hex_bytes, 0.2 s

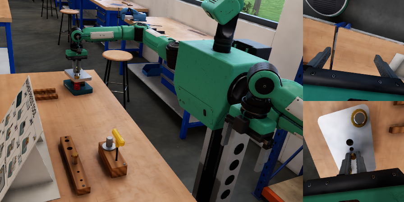R -368 605 1565, 0 100 0, -85 0 -53, 13. L 286 421 616, 0 100 0, 51 0 -86, 110. Base. Camera 1592, 5 43 90, 99 -11 0

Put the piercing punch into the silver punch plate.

7FD8048047F58017FDC6A800800800800800800000800800800
